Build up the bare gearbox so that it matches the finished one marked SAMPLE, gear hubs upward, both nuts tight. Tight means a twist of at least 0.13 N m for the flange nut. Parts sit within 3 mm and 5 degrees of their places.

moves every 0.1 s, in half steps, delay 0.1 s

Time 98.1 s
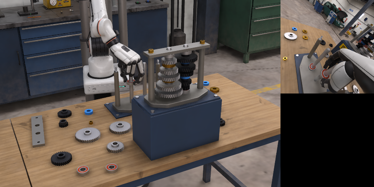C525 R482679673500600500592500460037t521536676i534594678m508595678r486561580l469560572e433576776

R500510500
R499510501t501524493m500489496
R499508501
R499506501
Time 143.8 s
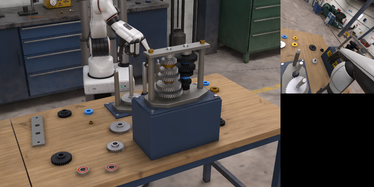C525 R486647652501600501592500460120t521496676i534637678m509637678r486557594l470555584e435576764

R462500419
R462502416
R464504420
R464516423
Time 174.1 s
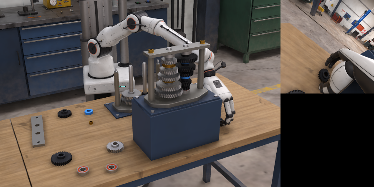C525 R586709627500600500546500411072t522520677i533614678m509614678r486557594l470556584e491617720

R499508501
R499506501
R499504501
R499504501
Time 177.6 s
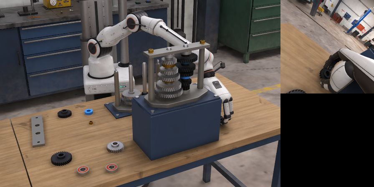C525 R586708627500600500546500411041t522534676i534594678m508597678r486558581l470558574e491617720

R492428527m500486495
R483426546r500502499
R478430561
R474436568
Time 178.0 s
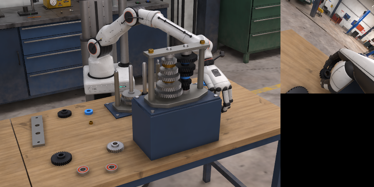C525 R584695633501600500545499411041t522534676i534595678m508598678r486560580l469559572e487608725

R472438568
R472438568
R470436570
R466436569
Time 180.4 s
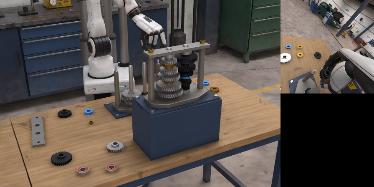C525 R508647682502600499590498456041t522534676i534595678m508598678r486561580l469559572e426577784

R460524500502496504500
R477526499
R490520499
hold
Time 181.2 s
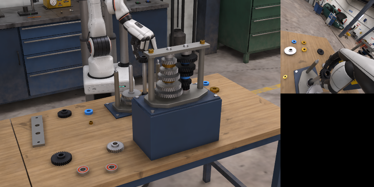C525 R499653682500600500591500460041t522534676i534595678m508598678r486561580l469559572e427577786

R503508503
R501508501t500526493i498487496m501485494
R499506501
R497506500
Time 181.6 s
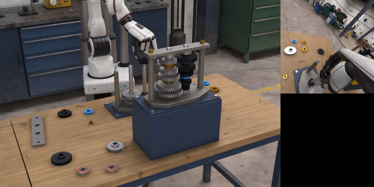C525 R500655682500600500591500460041t522534676i534595678m508598678r486561580l469559572e427577785

R497508500
R497508500t502528493i497487497m499484495
R497508500
R497508500
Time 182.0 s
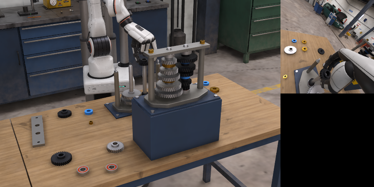C525 R499657682500600500591500460041t521534676i534594678m509598678r486561580l469559572e427577785

R497508500
R497506500t502526493
R497508500
R497508500
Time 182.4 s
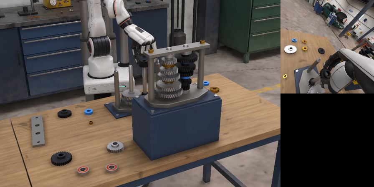C525 R499659682500600500591500460041t521534676i534595678m508598678r486561580l469559572e427577785

R497508500
R497508500
R497510500
R497510500
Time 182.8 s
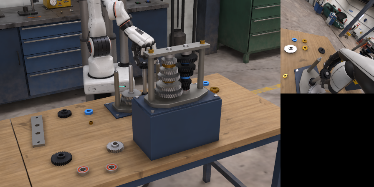C525 R499661682501600500591500460041t521534676i534595678m508598678r486561580l469559572e427577784

R499510501
R497510500
R497510500
R497510500
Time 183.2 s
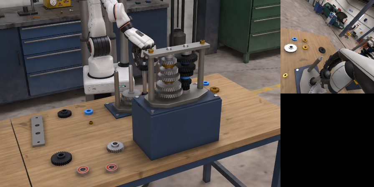C525 R499664682500600500591500460041t521534676i534595678m508598678r486561580l469559572e427577784

R497510500
R497510500
R497510500
R497510500
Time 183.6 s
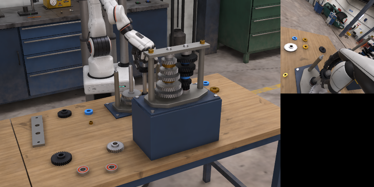C525 R499666682500600500591500460041t521534676i534595678m508598678r486561580l469559572e428577783

R497508500
R499508499
R499510499
R497510500
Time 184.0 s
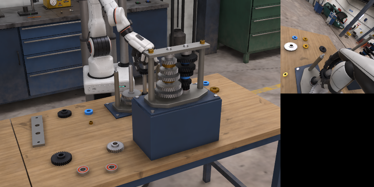C525 R499669682500600500591500460041t521534676i534595678m508597678r486561580l469559572e428577783

R497510500
R499510499
R499510499t501525494
R497508500
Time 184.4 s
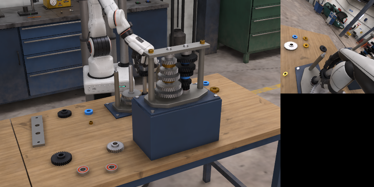C525 R499671682500600500591500460041t522533676i534595678m508597678r486561580l469559572e428577782

R497510500
R497510500
R497510500
R497510500
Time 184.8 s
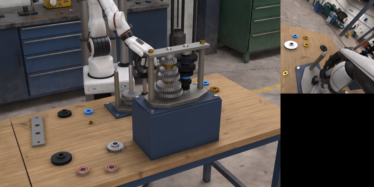C525 R499674682500600500592500460041t522533676i534595678m508597678r486561580l469559572e429577781

R497510500
R497510500
R497508500
R497508500
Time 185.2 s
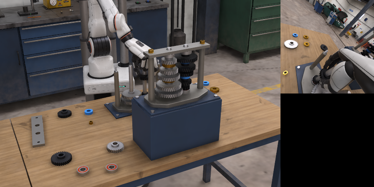C525 R499676682500600500591500460041t522533676i534595678m508597678r486561580l469559572e429576780

R497510500
R497510500
R497510500
R499508501
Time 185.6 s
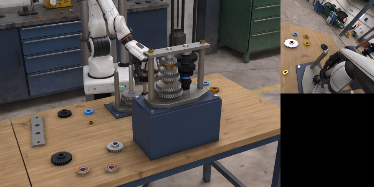C525 R499679682500600500591500460041t522533676i534595678m508597678r486561580l469559572e429576779

R499510501
R497510500
R497510500
R497508500
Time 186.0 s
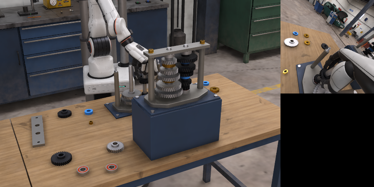C525 R499681682500600500591500460041t522533676i534594678m508597678r486561580l469559572e430576778

R497508500
R497508500
hold
hold
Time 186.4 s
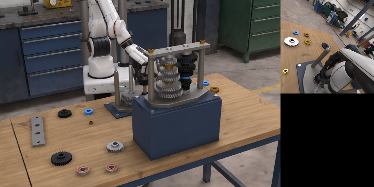C525 R499684682500600500591500460041t522533676i534594678m508597678r486561580l469559572e430576777

hold
R497498500t500515497i499492498m501491497
Rt500503500i500499500m500498500
Rt500499500i500501500m500501500
Rt500499500i499502500m500501500
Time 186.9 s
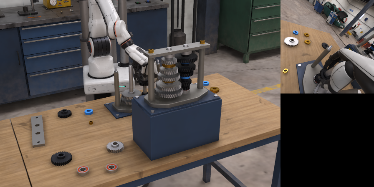C525 R499684682500600500591500460043t521532677i534595678m509598678r486561580l469559572e430576777

Rt500498500i499502500m500502500
Rt500496500i500506500m500504500r500499502l500499502
Rt500491500i500511500m500509500r500497505l501497504
Ri500511500m500509499r500495506l501496506
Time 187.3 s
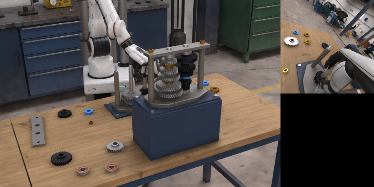C525 R499684682500600500591500460048t521530677i533599678m509601679r486561580l469559573e430576777

Rt500496500r500498508l501498507
hold
Rr500501505l501500502
Rr500500503l500500503
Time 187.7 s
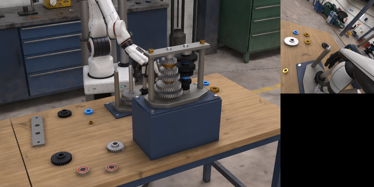C525 R499684682500600500591500460065t521523677i533609678m509609678r486557589l470556581e430576777

Rr500500503
hold
R499494501l501500501
R499480501
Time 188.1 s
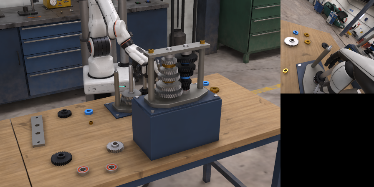C525 R499684682500600500591500460065t521523677i533610678m509609678r486557593l469556584e430576777

R500466500
R500452500
R499442501
R497430500
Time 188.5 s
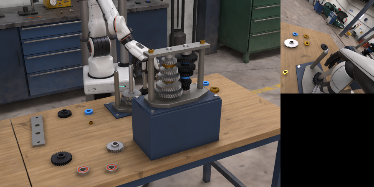C525 R499677682501600500591499460065t521523677i533610678m509610678r486558593l470556584e429576780

R497426500
R499422499
R499422499
R499426499
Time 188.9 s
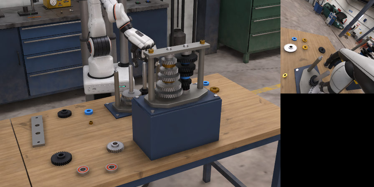C525 R499661682501600499591499460065t521523677i533610678m509610678r486558593l470556584e427577785

R499442501
R499470501
hold
hold
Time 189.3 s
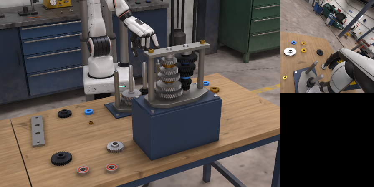C525 R499649682501600500591499459065t521523677i533610678m509610678r486558593l470556584e426578786

hold
hold
hold
R499502499
hold
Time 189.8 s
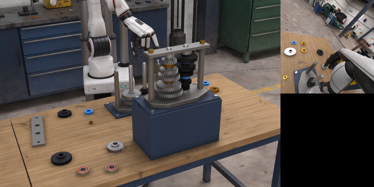C525 R499649682500600500591500460065t521523677i533610678m509610678r486558593l470556584e427578786

hold
R500498500
hold
Rt500499500i500501500m500502500
R517496507t500498500i500502500
R539494516500502500500
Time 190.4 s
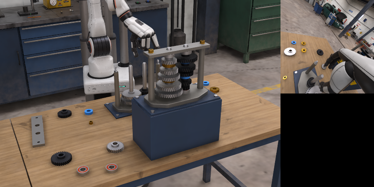C525 R500650682500600500591500459066t521523677i533610678m509611678r486558593l470556584e427577786

R561492525500504500500
R573492530499506499500
R578492532499508499500
R580492533499508499500
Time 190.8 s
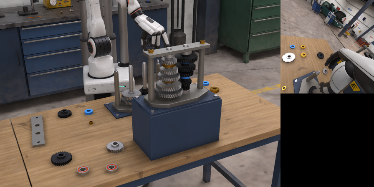C525 R514648687500600500590500456069t521522677i533611678m509611678r486558593l470556584e425577783

R583494536500510497500
R583496536500510497500
R583496536500510497500
R584498534500512497500
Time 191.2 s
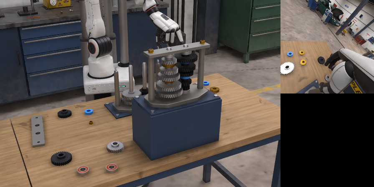C525 R532647695499600500586501449069t521522677i533611678m509611678r486558593l470556584e425576777

R581498532500512497500
R580498533500510497500
R580502533500510497500
R580504533500512497500
